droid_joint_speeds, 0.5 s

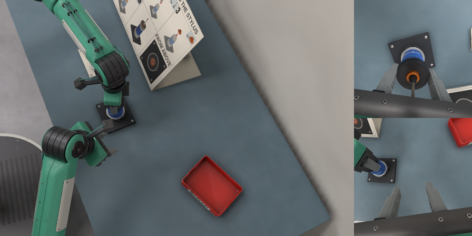R joints 29 33 -37 132 -146 99 34, 509 -148 185, 48 18 -86, 36 -93 0, 46. L joints 64 17 -77 92 65 -95 55, 561 7 107, 0 0 -100, 28 96 0, 54. Torso joints 747. Camera 483 -502 1232, 21 34 -92, 95 -28 11

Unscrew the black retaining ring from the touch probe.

[0.00, 0.00, 0.00, 0.00, 0.00, 0.01, 0.00, 0.58, -0.22, -0.06, 0.30, 0.02, -0.22, -0.20, 1.98, 0.58, -0.002]
